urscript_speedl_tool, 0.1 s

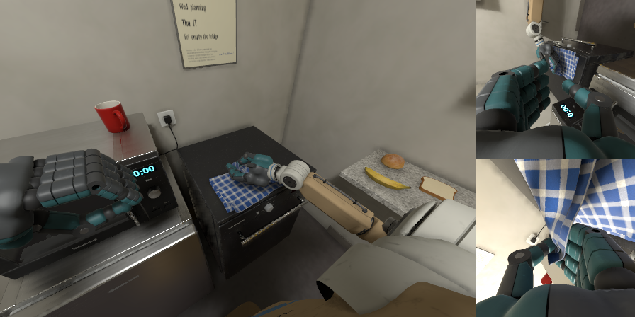R 2 479 524, -67 43 60, -26 62 -74, 0, tips 0 -13 181, 43 7 184, 14 7 184, -14 7 184, -43 7 184. L -235 264 205, 69 52 51, -38 86 -35, 26, tips 0 27 180, 43 -24 183, 14 -24 183, -14 -24 183, -43 -24 183. Head -31 39. Camera 604, 0 63 77, 100 0 0

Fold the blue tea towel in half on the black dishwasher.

speedl(in_tool([-0.011, 0.011, 0.005, -0.04, -0.04, -0.03]), a=5) # right
rq_move(255) # right
set_thumb([0.000, 0.000, 0.000]) # right
set_index([0.000, 0.000, 0.000]) # right
set_middle([0.000, 0.000, 0.000]) # right
set_ring([0.000, 0.000, 0.000]) # right
set_little([0.000, 0.000, 0.000]) # right
speedl(in_tool([0.000, 0.000, 0.000, 0.00, 0.00, 0.00]), a=5) # left
rq_move(212) # left
set_thumb([0.000, 0.000, 0.000]) # left
set_index([0.000, 0.000, 0.000]) # left
set_middle([0.000, 0.000, 0.000]) # left
set_ring([0.000, 0.000, 0.000]) # left
set_little([0.000, 0.000, 0.000]) # left
set_head([0.00, 0.00])
